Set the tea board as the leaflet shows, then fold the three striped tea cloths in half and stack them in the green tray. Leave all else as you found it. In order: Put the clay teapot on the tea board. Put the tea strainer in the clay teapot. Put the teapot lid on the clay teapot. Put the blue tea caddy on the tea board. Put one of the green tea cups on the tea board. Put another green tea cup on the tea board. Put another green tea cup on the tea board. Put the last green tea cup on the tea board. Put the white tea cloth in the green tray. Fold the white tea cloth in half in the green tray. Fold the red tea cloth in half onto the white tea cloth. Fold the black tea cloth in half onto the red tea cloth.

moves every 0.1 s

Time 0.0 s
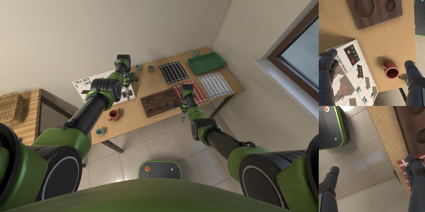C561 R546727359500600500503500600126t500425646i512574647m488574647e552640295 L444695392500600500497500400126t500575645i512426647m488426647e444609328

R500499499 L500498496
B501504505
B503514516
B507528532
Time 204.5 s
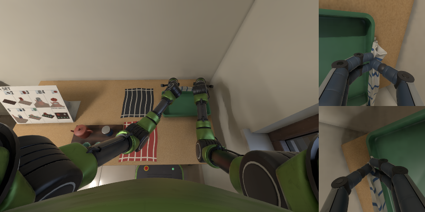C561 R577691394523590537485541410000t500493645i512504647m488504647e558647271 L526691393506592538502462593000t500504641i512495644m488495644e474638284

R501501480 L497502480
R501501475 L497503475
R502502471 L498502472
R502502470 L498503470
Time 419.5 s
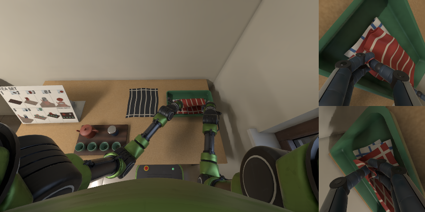C561 R584709363509584553462552424000t500492644i512501646m488500645e553657236 L534709362523588542572456553000t500500643i512497646m488498647e456656261

hold
R500499499
hold
L499499499
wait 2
R500497500 L499498500
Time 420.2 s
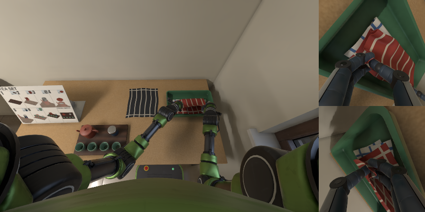C561 R584709362509583555463554424000t500492644i512501646m488500645e553657236 L534709362523587543572455552000t500500643i512497646m488498647e456656261

R500496501498501500500 L499496501
R499493504497501500500 L498493503499500501500
R499490506496501500500 L498490505
R499487508495500500500 L498487508498499502500
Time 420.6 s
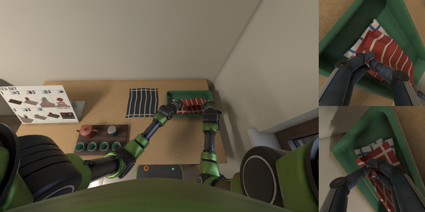C561 R584707364509585552462551423000t500492644i512501646m488500645e553657237 L534707363523588542573456553000t500500643i512497646m488498647e456656262

R499484510494500500500 L498485510498499502500
R498482512492500500500 L498482511497498502500
R498480513492501500500 L497481512497499502500
R498480514491501500500 L497480512497499503500
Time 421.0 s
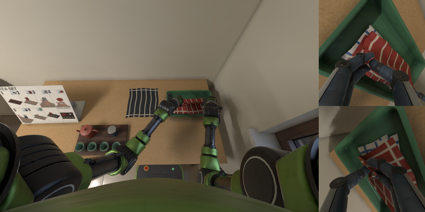C561 R583702367509589545462545419000t500492644i512501646m488500645e554658242 L533702367520590540573460555000t500500643i512497646m488498647e458655265

R498479514491501500500 L498480513497499503500
R498480514492501500500 L498481514497499502500
R498481514493500500500 L498481515496499501500
R497481515495500500500 L497482516496499500500
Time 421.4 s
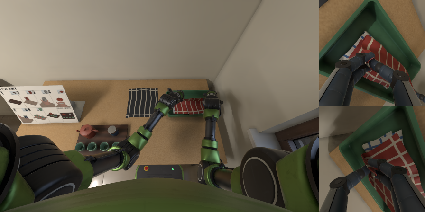C561 R583696372510592537461538416000t500492644i512501646m488500645e556658250 L533696371517592536573463558000t500500643i512497646m488498647e461653269

R497482516495499500500 L497483516496498500500
R497482515496499499500 L497483516496498500500
R497483515496499499500 L497483516496499500500
R498483515496500499500 L497483517496499500500
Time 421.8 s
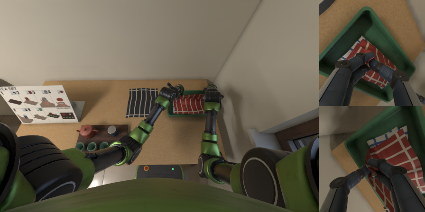C561 R582691377510594533462534414000t500492644i512501646m488500645e557657257 L532691377517593532572466560000t500500643i512497646m488498647e463651275

R498483515496500500500 L497483517496499499500
R497483516496500500500 L498484517496499499500
R497485517496499500500 L497485518496499499500
R497489518496499500500 L497489519496498499500
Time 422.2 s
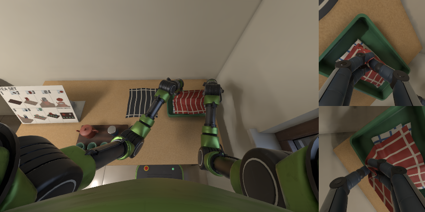C561 R581686382510595529463530412000t500492644i512501646m488500645e558655265 L532686382517594528571468563000t500500643i512497646m488498647e465649281

R498492519495499499500 L498492521495498499500
R498497520495499499500 L498497521495498499500
R498500520495499499500 L498500522495498500500
R498504520495499500500 L498504521495498500500
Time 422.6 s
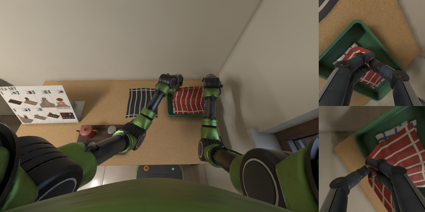C561 R581685389510597524464526410000t500492644i512501646m488500645e558653274 L531685389517596523570472566000t500500643i512497646m488498647e468645288

R498507519496499500500 L499507520495498499500
R499510518496499500500 L499510518496498499500
R499512515 L499512515497498499500
R500512513498499500500 L499512513
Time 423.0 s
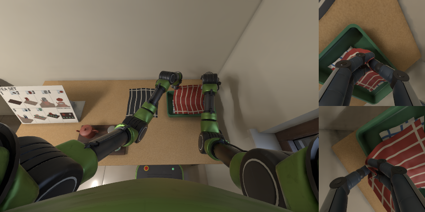C561 R581689394510598519465522409000t500492644i512501646m488500645e559650281 L531689395517597519568474569000t500500643i512497646m488498647e470640295

R499511510 L499511510498499500500
R500509508499499499500 L499509508
R500507506 L499507506
R499505505 L499506504
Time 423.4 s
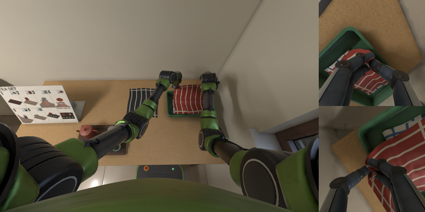C561 R581692397510598518466521408000t500492644i512501646m488500645e559648285 L531693398517597518568476570000t500500643i512497646m488498647e471637298

R499504503499500500500 L499504503
hold
L499500500499499499500
hold
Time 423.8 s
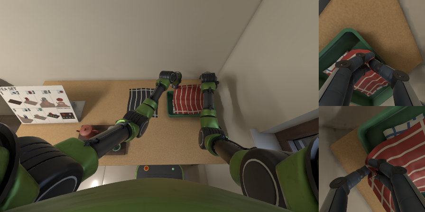C561 R581693398510598517466520408000t500492644i512501646m488500645e559648286 L531693399517597517567476570000t500500643i512497646m488498647e471636299

L499499499
R499499499 L499499499500500500500
hold
L499499498
R500499497 L499499496
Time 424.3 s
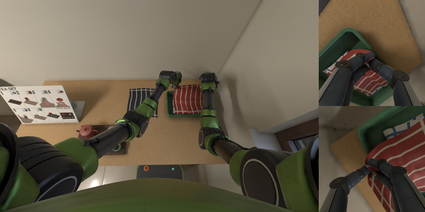C561 R581693398510598517466520408000t500492644i512501646m488500645e559648286 L531693399517597517567476570000t500500643i512497646m488498647e471636300

R500499495501500500500 L499499494501500500500
R500499492 L499498491
R500498489502500500500 L500498488502501500500
R500498486502501500500 L500498485502501500500
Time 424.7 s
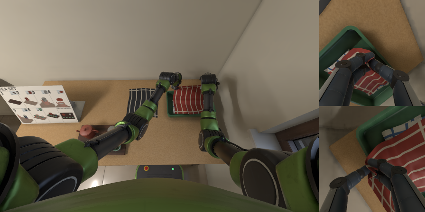C561 R581693396510598519466521408000t500492644i512501646m488500645e559649284 L531693396517597519568475569000t500500643i512497646m488498647e471638297

R500498483502501500500 L500499482502501500500
R500498482503501500500 L500498481503501500500
R500499481503501500500 L500499479
R501500481503501500500 L500499479503501500500
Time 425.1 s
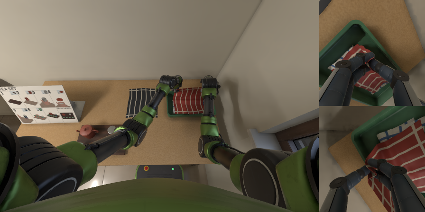C561 R581693390510597522465524410000t500492644i512501646m488500645e559652277 L532693391517596521568473568000t500500643i512497646m488498647e469642291

R501501480504501500500 L500501479504501500500
R501503480505501500500 L500503478505501500500
R501504480505501500500 L501504478506501500500
R502505480505501500500 L501504479506501500500
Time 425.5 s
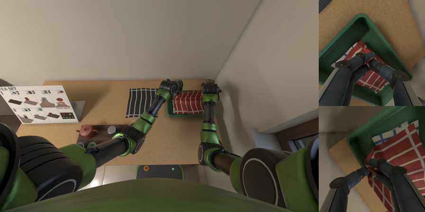C561 R582694384510596527464528411000t500492644i512501646m488500645e558654269 L532694384517595526569470565000t500500643i512497646m488498647e467647284

R502505480506501500500 L501505479506502500500
R501506480506501500500 L500506479506502500500
R501507481506501500500 L500507480506502500500
R501507481506500500500 L500508480506501500500
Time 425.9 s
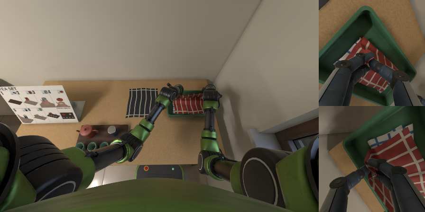C561 R582696379510594533463534414000t500492644i512501646m488500645e557656261 L533696378517593532571465562000t500500643i512497646m488498647e464650277

R501509482505500500500 L500509481505501501500
R501510482505500500500 L501510481505501501500
R501511483505500500500 L501511482505501500500
R502511483505500500500 L501512482505501500500
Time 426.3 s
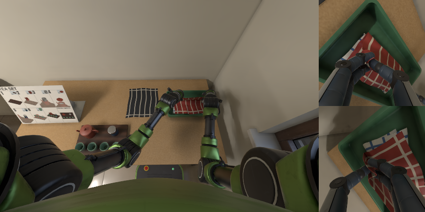C561 R583700374510592538463539416000t500492644i512501646m488500645e556657253 L533700373517591537571463559000t500500643i512497646m488498647e462653271

R501512484505500500500 L501512483505501500500
R501512484505500500500 L500512483505501500500
R501513485506501500500 L500512484504501499500
R501513485507501500500 L500513485503502498500
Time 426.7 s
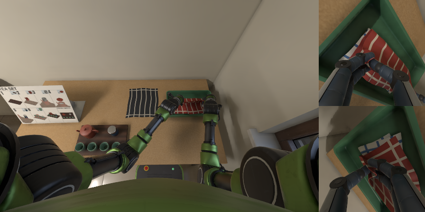C561 R583704369510590543463543418000t500492644i512501646m488500645e555658246 L534704368517589542572460556000t500500643i512497646m488498647e460654266

R501512486508501500500 L499512487502503497500
R501511487508500500500 L499511488501503497500
R501509490508500500500 L498509490501502497500
R501508491507500500500 L499508492501502497500
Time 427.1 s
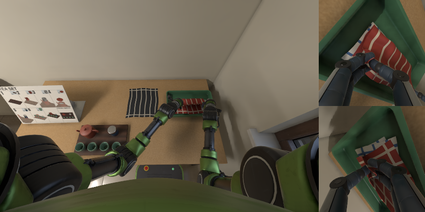C561 R584707366509586551462550422000t500492644i512501646m488500645e554658240 L534707365521588542572457554000t500500643i512497646m488498647e458655263

R500506493505500500500 L499506493
R500505494503500500500 L499505495
R500503497502500500500 L499502496501501499500
R501501498
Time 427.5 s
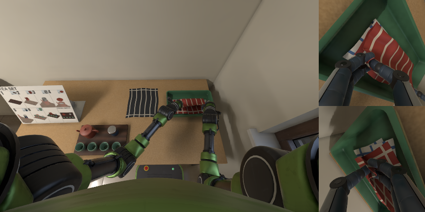C561 R584709364509584554463553424000t500493644i512501646m488500645e553658237 L534709363523587543572455553000t500500643i512497646m488498647e457656262

hold
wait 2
R500499498 L499499498
L499499497
R500498497 L499498495
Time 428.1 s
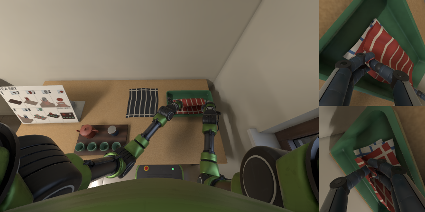C561 R584709364509584554463553424000t500493644i512501646m488500645e553657237 L534709363524587543572455552000t500500643i512497646m488498647e456656262

R500498496 L499498494
R500498496 L499498493
R500499496 L499499493
R500499497 L499499494
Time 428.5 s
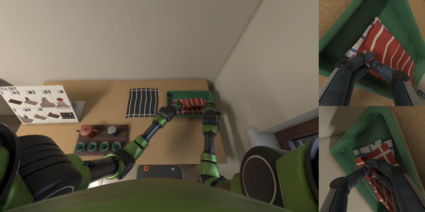C561 R584709363509583554463553424000t500493644i512501646m488500645e553657236 L534709361524587543572455552000t500500643i512497646m488498647e455656260

R500499497i500478487 L499499495t500476484
R501498499t500519489i500486491m500488493 L500498498t500484490i500516491m500517489
R502497501t500507497i500499497m500500498 L502497500t500497498i500506497m500506496
R502496502t500491501i500515500m500515501 L503496501t500515502i500489500m500488499
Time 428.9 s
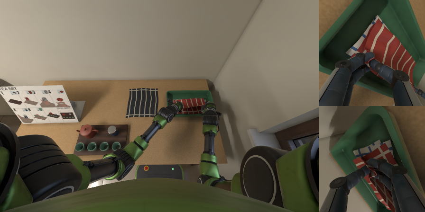C561 R584709362509583554463553424000t500493644i512502646m488502645e553657236 L534709360524587543572455552000t500500643i512496646m488497647e455656260

R502495502t500495502i500510501m500510502 L503496500t500509503i500496500m500495499
R501495500t500486502i500516501m500516502 L502495499t500519504i500486501m500487499
R500495498t500492501i500509501m500509501 L501495498t500516502i500488500m500489499
R499496496t500495500i500505500m500505500 L500495496t500509500i500491500m500492500
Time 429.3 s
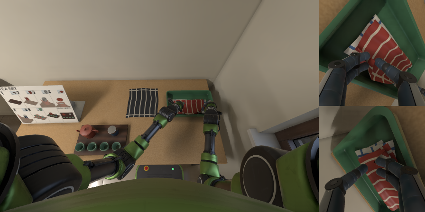C561 R585707363509584554462553424018t500482645i512517647m488517647e553657236 L535708360524587543572455552015t500517646i512485647m488485646e456656260

R499496494 L498496494i500496500
R498494490 L497494492t500499500
R498493487 L496493489
R498491484 L496490486
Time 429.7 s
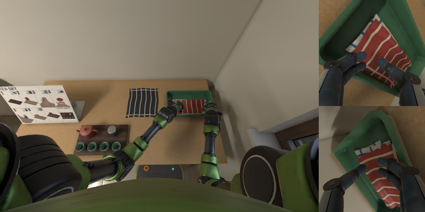C561 R585706361509584554462553424020t500481645i512518647m488518646e552657234 L535706358524587543572455552021t500520646i512482646m488482646e454656258

R498490482t500499500 L495490483
R499489481 L495489482
R499488480i500501500m500501500 L495488482t500501500i500499500m500499500
R499487481 L495488482
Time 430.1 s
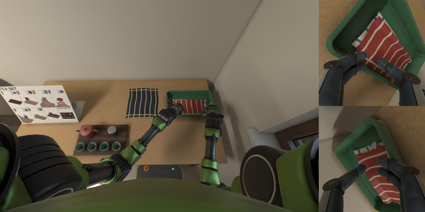C561 R584703355509584554462553424021t500480645i512518647m488518646e550656228 L533703353524587543572455552021t500520646i512482646m488482646e451657254

R499486483t500499500 L495486483500500501500
R498484486498502500500i500501500m500501500 L495484485499501502500m500499500
R498482488496503501500t500499500i500501500m500501500 L495482488498503504500t500501500i500499500m500499500
R497480490495503502500 L494480491498504505500
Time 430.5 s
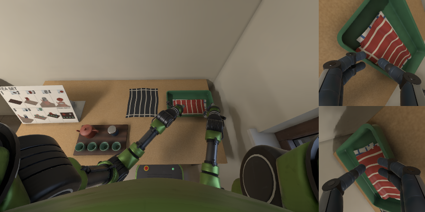C561 R584698350510584553461552424023t500479645i512519647m488519647e549655224 L532698349523588542574456552023t500521646i512481647m488481646e449658251

R497479492495503502500t500499500i500501500m500501500 L494480493498504505500i500499500m500499500
R497480492495503502500 L494480494498504505500
R497481493495503502500 L494481494498503505500
R497483494496503501500 L495483494498503504500
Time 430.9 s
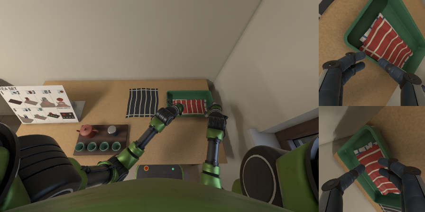C561 R583692348510588547457547422025t500478645i512520647m488520647e550655224 L530692347519590539578462549025t500521646i512480647m488480646e449658251

R498485495497503501500i500501500m500501500 L496486495498502503500t500501500i500499500m500499500
R498489496 L497489496499502502500
R499492497498501501500 L498493497499501502500
L498495498
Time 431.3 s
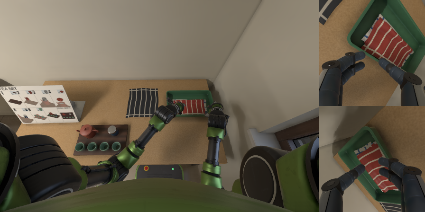C561 R583688346510589545455544422025t500478645i512521647m488521647e550655224 L529688345517591537580465548026t500522646i512479647m488479646e449658252

hold
hold
hold
hold
L499499500501503501500
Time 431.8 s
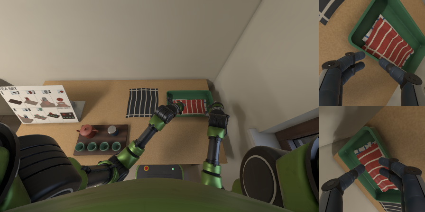C561 R583688346509589544455543422026t500478645i512521647m488521647e550655224 L529688345517591537581466548026t500522646i512479647m488479646e449658252

R499499500t500499500 L498499501503505503500
R499499501499500500500 L496498503505510505500
L495498503506513507500t500501500i500499500m500499500
R500498502498500499500 L493498504507517509500
